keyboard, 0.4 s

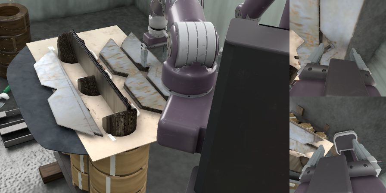R 343 736 1084, 0 100 0, 96 0 -30, 94. L 89 848 1317, 0 100 0, 89 0 47, 86. Camera 902, 4 62 79, 100 -6 0

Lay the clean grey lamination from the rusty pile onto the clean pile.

L> f4
